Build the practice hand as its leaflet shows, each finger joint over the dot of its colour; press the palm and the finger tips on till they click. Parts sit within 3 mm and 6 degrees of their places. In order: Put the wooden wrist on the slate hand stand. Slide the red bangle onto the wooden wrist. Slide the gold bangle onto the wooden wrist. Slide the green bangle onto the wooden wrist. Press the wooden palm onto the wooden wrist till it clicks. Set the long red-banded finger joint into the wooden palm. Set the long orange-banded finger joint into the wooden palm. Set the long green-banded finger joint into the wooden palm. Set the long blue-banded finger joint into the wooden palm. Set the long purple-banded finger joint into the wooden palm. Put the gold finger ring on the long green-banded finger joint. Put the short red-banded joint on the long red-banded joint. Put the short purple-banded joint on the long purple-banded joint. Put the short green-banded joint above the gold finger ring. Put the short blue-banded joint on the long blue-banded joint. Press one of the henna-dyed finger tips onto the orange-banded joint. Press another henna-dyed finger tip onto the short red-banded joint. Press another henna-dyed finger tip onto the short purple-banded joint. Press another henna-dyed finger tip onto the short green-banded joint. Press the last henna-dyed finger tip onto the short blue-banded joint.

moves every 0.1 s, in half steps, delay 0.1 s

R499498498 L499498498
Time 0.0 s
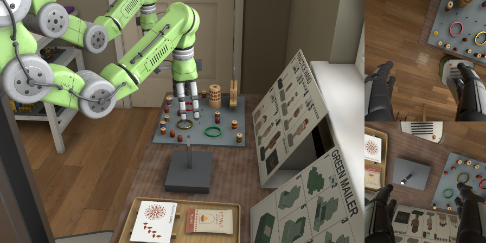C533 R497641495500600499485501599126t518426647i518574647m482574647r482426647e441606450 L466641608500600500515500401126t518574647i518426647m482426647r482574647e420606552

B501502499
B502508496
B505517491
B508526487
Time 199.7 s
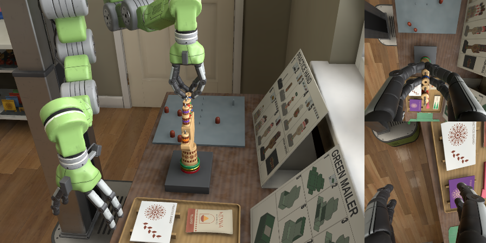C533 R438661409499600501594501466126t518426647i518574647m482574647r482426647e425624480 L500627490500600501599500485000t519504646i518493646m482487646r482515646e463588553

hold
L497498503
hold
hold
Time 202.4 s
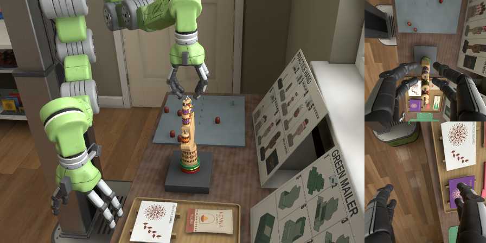C533 R438661409499600501594501466126t518426647i518574647m482574647r482426647e425624480 L500626489500600500599500486029t519523647i518478646m482477646r482522646e463588553

L490474522t500501499i500498500m500499500r500502500
L487508536
L483538549500498500500t500501500
L479564558
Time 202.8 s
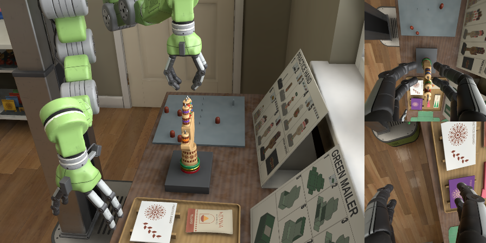C533 R438661409499600502594501466126t518426647i518574647m482574647r482426647e425624480 L498624495501600500599499486031t519524646i518476647m482476646r482524646e461585557

L478582562
L478590562501496502500
L478590560
L481586551502496501500
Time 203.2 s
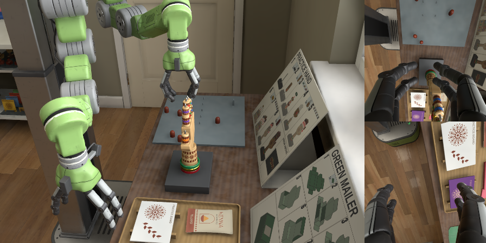C533 R438661409500600502594501466126t518426647i518574647m482574647r482426647e425624480 L493642508500600500599500488032t519524647i518476647m482476646r482524646e455600569

L485578542
L489564528500498500500e484536529
L494550517500498500500e489524518
L496534507
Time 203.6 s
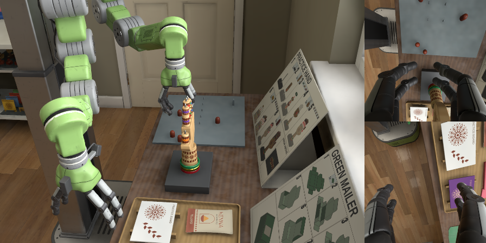C533 R438661409499600501594501466126t518426647i518574647m482574647r482426647e425624480 L490658515500600500599500490032t519524647i518476647m482476646r482524646e450611578

L497522503
hold
hold
hold
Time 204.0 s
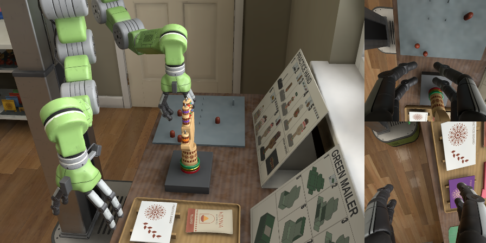C533 R438661409499600501594501466126t518426647i518574647m482574647r482426647e425624480 L490662516500600500600500490032t519524647i518476647m482476646r482524646e450614579

L499512504t500498500i500502500m500502500r500498500
L499530504t500495498i500507498m500507498r500493498
L499552502t500499500i500502500m500501500r500499500
L498570501t500496499i500506499m500505499r500495499
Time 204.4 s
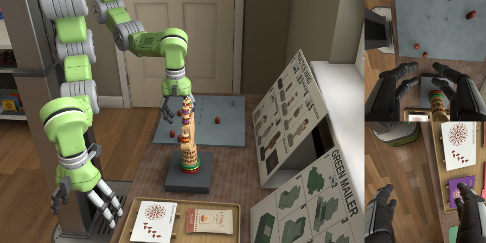C533 R438661409499600501594501466126t518426647i518574647m482574647r482426647e425624480 L490666516500600501600500490025t519521646i518479646m482480646r482521646e450616580

L498574501t500501501i500498501m500498501r500502501
L498566501
L499554504
L499542504
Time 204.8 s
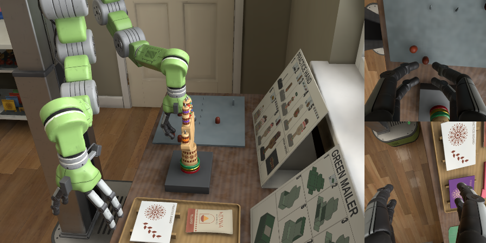C533 R438661409499600501594501466126t518426647i518574647m482574647r482426647e425624480 L490682516500600501600501490026t519521646i518479646m482479646r482521646e449622580

L498528501
L498516501
L499506502
hold
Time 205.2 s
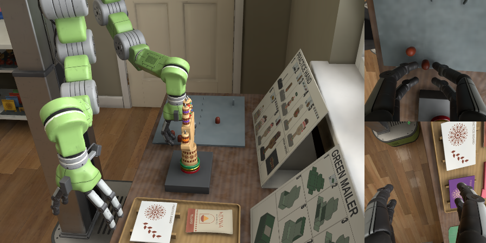C533 R438661409499600501594501466126t518426647i518574647m482574647r482426647e425624480 L490687516500600501599500490027t519522647i518478647m482479646r482522646e449625581

hold
Lt500497500i500503500m500502500r500498500
Lt500495500i500505500m500504500r500496500
Lt500495500m500504500r500496500
Lt500495500i500505500m500504500r500496500
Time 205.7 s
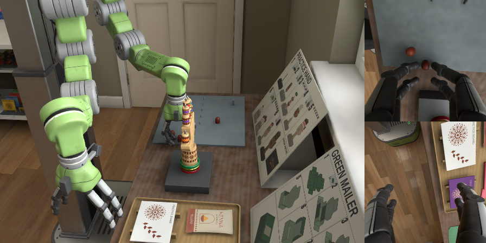C533 R438661409499600501594501466126t518426647i518574647m482574647r482426647e426624480 L490687516500600500600500490022t519519647i518480647m482480646r482520646e449625581

Lt500495500i500505500m500504500r500496500
Lt500495500i500505500m500504500r500496500
Lt500500499i500500499m500504500r500496500
Lt500501499i500500499m500504500r500496500
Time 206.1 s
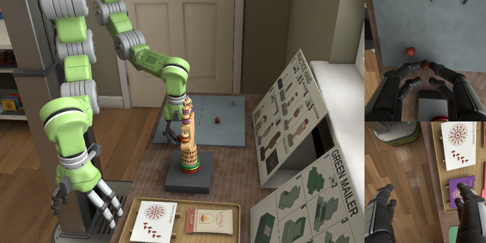C533 R438661409499600501594501466126t518426647i518574647m482574647r482426647e426624480 L490687516500600500600500490014t519514647i518484647m482485646r482515646e449625581

Lm500504500r500496500
Lm500505500r500496500
Lm500505500r500495500
Lm500505500r500495500
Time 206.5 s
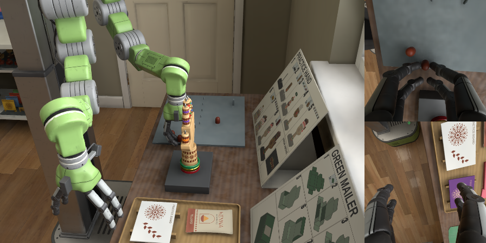C533 R438661409499600501594501466126t518426647i518574647m482574647r482426647e426624480 L490687516500600500600500490016t519516646i518483646m482489646r482511646e449625581

Lm500505500r500495500
Li500501500m500501500r500499500
Lt500496499i500506498m500505497r500495497
Lt500493498i500510497m500509495r500491495
L498490501
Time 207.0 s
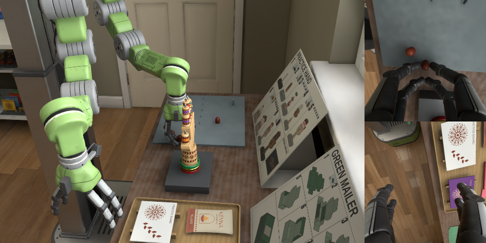C533 R438661409499600501594501466126t518426647i518574647m482574647r482426647e425624480 L490687516500600500600500490016t519516646i518484646m482493647r482508647e449625581

L498480501t500494498i500509497m500509496r500491496
L499462502t500494498i500509497
L499444502
L499424502
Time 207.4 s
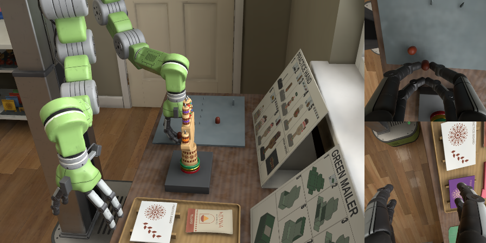C533 R438661409499600501594501466126t518426647i518574647m482574647r482426647e426624480 L490683516500600500599500490013t519514646i518485646m482494646r482506646e449624581

L500408500
L501398498
L500394494
L500394477502502501500
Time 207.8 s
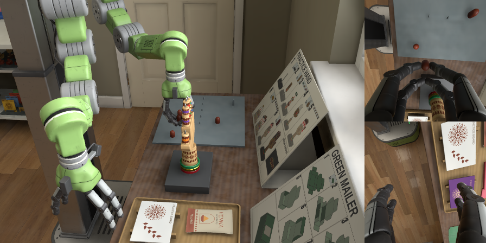C533 R438661409499600501594501466126t518426647i518574647m482574647r482426647e425624480 L491664516500600500600500490013t519514646i518485646m482495646r482506646e450616580

L502398461502504501500
L503402447500506500500
L503406441500508500500
L502410436500512500500
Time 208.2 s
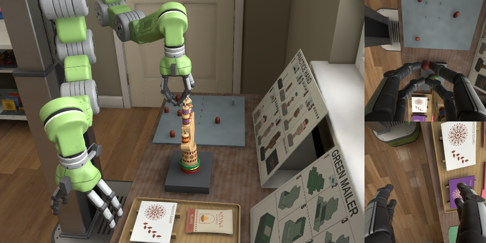C533 R438661409499600501594501466126t518426647i518574647m482574647r482426647e425624480 L491642508500600500599500487013t519514646i518485646m482495646r482506646e454603571

L501412434500514500500
L502418430498514499500
L502426422498514499500
L504446412498514499500
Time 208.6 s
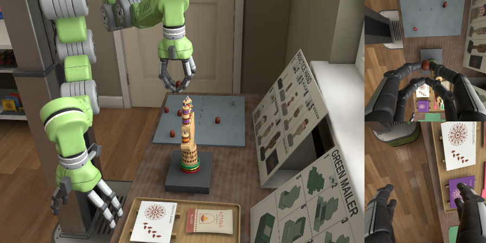C533 R438661409499600501594501466126t518426647i518574647m482574647r482426647e425624480 L492624493500600501598500478013t519514646i518485646m482495646r482506646e459586557

L505466402498514499500e522454417
L506486398498514499500e520464416
L504502404496512499500e516474422
L504522422494512498500
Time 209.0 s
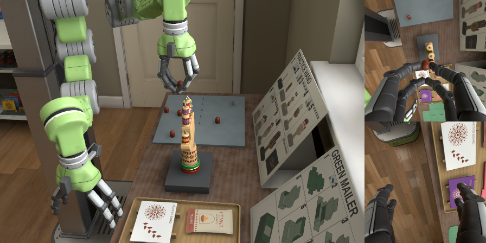C533 R438661409499600501594501466126t518426647i518574647m482574647r482426647e425624480 L493616472499600502595501468013t519514646i518485646m482495646r482506646e464574539

L502538445494514498500
L501556471494512498500
L501568490494510498500
L500570500496506499500
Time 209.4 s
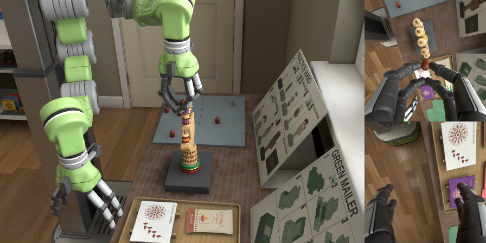C533 R438661409499600501594501466126t518426647i518574647m482574647r482426647e425624480 L494623459500600502591501459013t519514646i518485646m482495646r482506646e465573529

L501560504498504499500
L499538504
L498520501
hold
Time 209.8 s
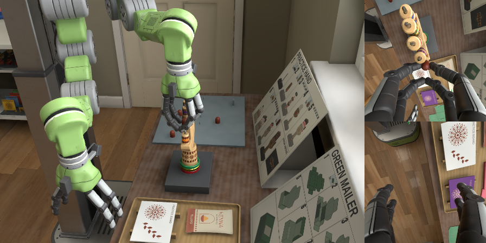C533 R438661409499600501594501466126t518426647i518574647m482574647r482426647e425624480 L494636459500600501590501455013t519514646i518485646m482495646r482506646e465581529

hold
hold
hold
L498506506
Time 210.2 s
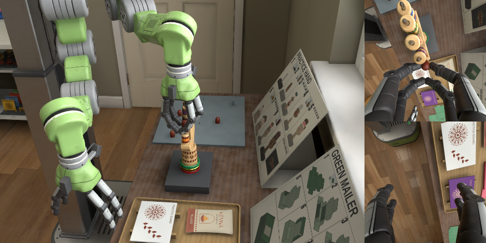C533 R438661409499600501594501466126t518426647i518574647m482574647r482426647e425624480 L494636458500600500590500455013t519514646i518485646m482495646r482506646e465582529

L497512505
L497512503
L497508503
L497506503
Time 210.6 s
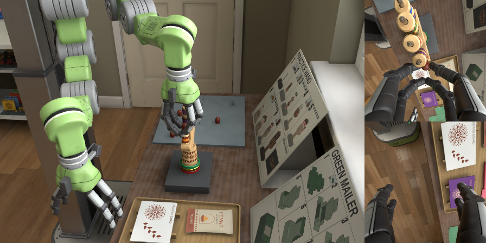C533 R438661409499600501594501466126t518426647i518574647m482574647r482426647e425624480 L494639458500600500590500456013t519514646i518485646m482495646r482506646e465584530

L499506504
hold
hold
L497502503t500492496i500511496m500511495r500489495
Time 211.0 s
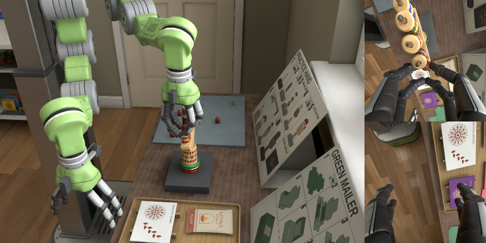C533 R438661409499600501594501466126t518426647i518574647m482574647r482426647e425624480 L494640459500600500590500456013t519514646i518485646m482495646r482506646e465584530

Lt500488495i500516493m500516492r500484492
L497504503i500517493
L499506504m500516492r500484492
L497508505
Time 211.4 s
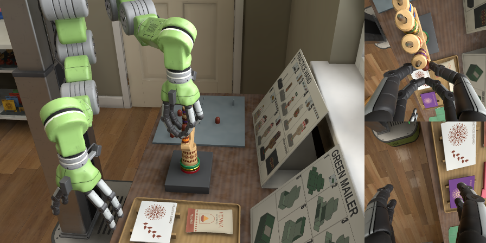C533 R438661409499600501594501466126t518426647i518574647m482574647r482426647e425624480 L494640459500600500590500456012t519513646i518486646m482495646r482506645e465584530

L497512505
L497514503
L497516505
L497514505
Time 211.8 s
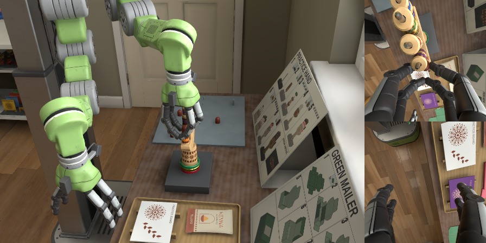C533 R438661409499600501594501466126t518426647i518574647m482574647r482426647e425624480 L494641459500600500590500455011t519513646i518486646m482495646r482506645e465585530

L497512503
hold
hold
L499500502500500500500
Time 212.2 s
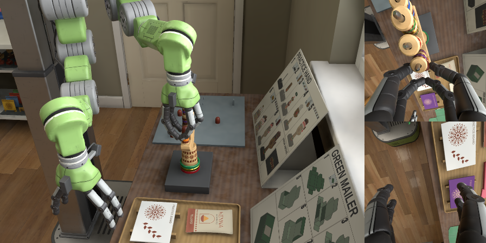C533 R438661409500600501594501466126t518426647i518574647m482574647r482426647e425624480 L494642459500600500590500455011t519513646i518486646m482495646r482506645e465585530

hold
hold
hold
L497498503
hold
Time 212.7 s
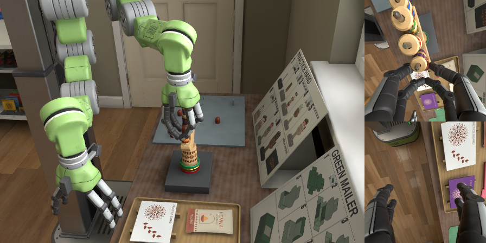C533 R438661409499600501594501466126t518426647i518574647m482574647r482426647e425624480 L494641459500600500590500456012t519513646i518485646m482495646r482506645e465585530

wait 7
Lt500494498i500509497m500509496r500491496
Lt500499500i500501500m500501500r500499500
Lt500501500i500499500m500499500r500501500
Lt500501500i500499500m500499500r500501500
Lt500502499i500498499m500498499r500502499
Lt500502500i500498500m500498500r500502500
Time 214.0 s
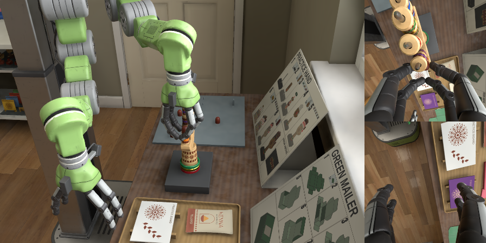C533 R438661409499600501594501466126t518426647i518574647m482574647r482426647e425624480 L494641459500600500590500455016t519515646i518484646m482493646r482508646e465585530

Lt500508500i500492500m500488500r500512500
Li500493501m500487501r500512501
Lt500504500i500496500m500489500r500510500
Li500500501m500494500r500505500
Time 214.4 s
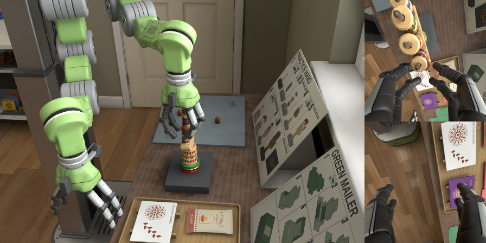C533 R438661409499600501594501466126t518426647i518574647m482574647r482426647e425624480 L494642459500600500590500455028t519522646i518478646m482484646r482516646e465586530

L499496504t500499500i500501500m500497500r500503500
L497492505
L497476505
L497448505
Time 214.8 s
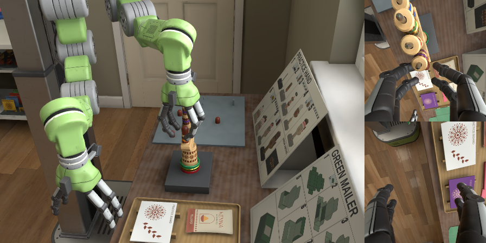C533 R438661409499600501594501466126t518426647i518574647m482574647r482426647e425624480 L494640459500600500590500456028t519522646i518478647m482479646r482522646e465585530

L497424503
L498414506
L498418516t500502500i500498500m500498500r500502500
L492436537
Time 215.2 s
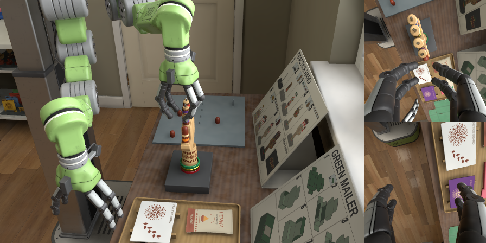C533 R438661409499600501594501466126t518426647i518574647m482574647r482426647e425624480 L494624459501600500590499455028t519522646i518478646m482478646r482522646e465578530

L488460563502496501500
L483484591502492501500
L479506606502492501500m500499500
L478530608502490501500
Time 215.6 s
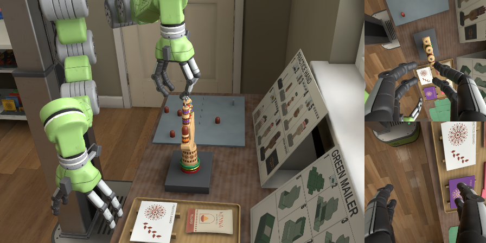C533 R438661409499600502594501466126t518426647i518574647m482574647r482426647e425624480 L491617474501600499591499459032t519524646i518476647m482477646r482524646e462578540

L481552598504488501500
L484572587503488503500
L488584577503488503500
L489590574504488501500
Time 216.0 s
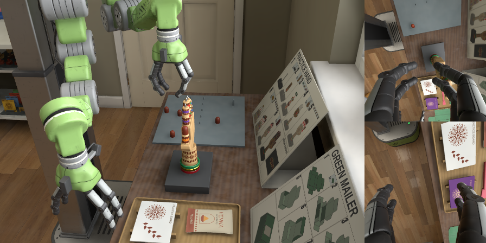C533 R438661409500600502594501466126t518426647i518574647m482574647r482426647e425624480 L488629494501600498594499467032t519524646i518476647m482476646r482524646e456590559

L488590571504488501500e476562562
L488590571502488501500
L488590569502488501500
L489592565502488501500
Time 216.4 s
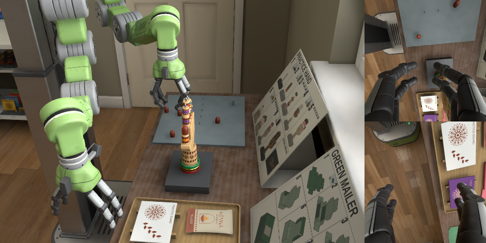C533 R438661409499600502594501466126t518426647i518574647m482574647r482426647e425624480 L486649509500600499597499475032t519524646i518476647m482476646r482524646e451606573

L491588560502488501500
L491582549502490501500
L492572537500492500500
L495558528
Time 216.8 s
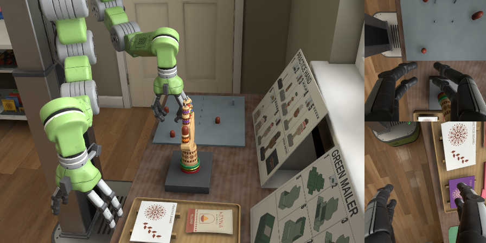C533 R438661409499600501594501466126t518426647i518574647m482574647r482426647e426624479 L484667521500600500599500483032t519524646i518476647m482476646r482524646e446618585

L495544517500496500500
L498530508500498500500
L499516502
hold
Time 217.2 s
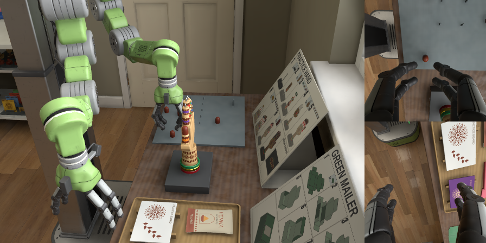C533 R438661409499600501594501466126t518426647i518574647m482574647r482426647e426624479 L484676523500600500599500486032t519524646i518476647m482476646r482524646e444623588

hold
hold
L499514504i500501500m500501500r500499500
L499532504t500496499i500507498m500506498r500494498
L499540502t500499500i500502500m500502500r500499500
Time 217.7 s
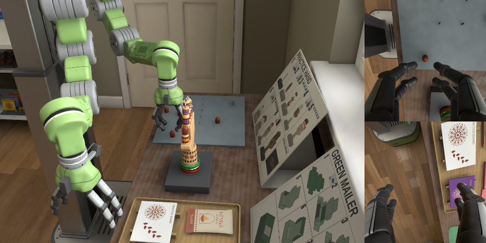C533 R438661409499600501594501466126t518426647i518574647m482574647r482426647e426624479 L483678523500600500599500486032t519524646i518476647m482476646r482524646e443624589

L499540502t500498500i500503500m500503500r500497500
L499532502t500495499i500506499m500507499r500493499
L499520502t499500500i500501500m500501500r500500501
Lt500501501i500497501m500497501r500503501
